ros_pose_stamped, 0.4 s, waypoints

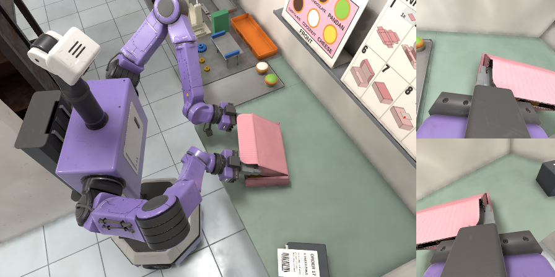R 519 -87 111, 91 -1 -40, -4 -100 -5, 2. L 518 112 109, 91 2 -41, 4 -100 5, 2. Base. Camera 424 -507 1018, -6 52 -85, 100 -2 -8
right_pose: {position: {x: 0.5191, y: -0.0870, z: 0.1109}, orientation: {x: -0.837, y: 0.031, z: -0.546, w: 0.012}}
right_gripper: {position: 0.0018}
left_pose: {position: {x: 0.5183, y: 0.1124, z: 0.1090}, orientation: {x: 0.838, y: 0.031, z: 0.545, w: 0.008}}
left_gripper: {position: 0.0018}
base: {forward: 0.0000, left: 0.0000, turn_left: 0.000}

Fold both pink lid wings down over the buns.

right_pose: {position: {x: 0.5187, y: -0.0882, z: 0.1090}, orientation: {x: -0.839, y: 0.033, z: -0.543, w: 0.010}}
right_gripper: {position: 0.0000}
left_pose: {position: {x: 0.5185, y: 0.1126, z: 0.1092}, orientation: {x: 0.839, y: 0.032, z: 0.543, w: 0.011}}
left_gripper: {position: 0.0158}
base: {forward: 0.0000, left: -0.0001, turn_left: 0.000}
